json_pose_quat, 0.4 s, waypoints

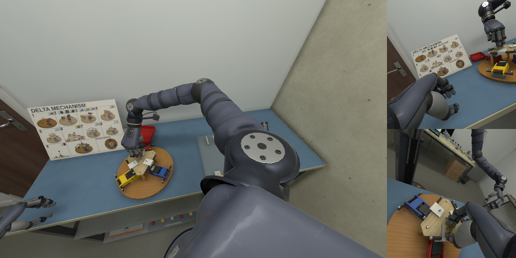R 517 -217 127, 0 -2 -100, -38 92 -2, 12, tips 14 33 124, 24 59 126, 6 60 126, -10 41 63, -21 39 57. L 613 143 101, -1 -47 -88, -68 65 -34, 20, tips 15 -30 124, 21 -64 126, 4 -64 125, -12 -65 122, -27 -67 110. Base. Head -55 46. Camera 96 -67 662, 40 -57 -72, -82 -57 0
{"right": {"position": [0.517, -0.217, 0.127], "rotation": [0.001, 0.194, -0.981, 0.008], "gripper": 0.012, "thumb": [0.014, 0.033, 0.124], "index": [0.024, 0.059, 0.126], "middle": [0.006, 0.060, 0.126], "ring": [-0.010, 0.041, 0.063], "little": [-0.021, 0.039, 0.057]}, "left": {"position": [0.613, 0.143, 0.101], "rotation": [0.090, 0.352, -0.904, 0.224], "gripper": 0.020, "thumb": [0.015, -0.030, 0.124], "index": [0.021, -0.064, 0.126], "middle": [0.004, -0.064, 0.125], "ring": [-0.012, -0.065, 0.122], "little": [-0.027, -0.067, 0.110]}, "base": [0.000, 0.000, 0.000], "head": [-0.968, 0.798]}

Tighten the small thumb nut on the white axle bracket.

{"right": {"position": [0.518, -0.218, 0.127], "rotation": [-0.001, -0.177, -0.984, 0.006], "gripper": 0.000, "thumb": [0.017, 0.047, 0.120], "index": [0.022, 0.050, 0.123], "middle": [0.006, 0.053, 0.123], "ring": [-0.010, 0.041, 0.059], "little": [-0.020, 0.039, 0.054]}, "left": {"gripper": 0.019, "little": [-0.027, -0.068, 0.110]}}
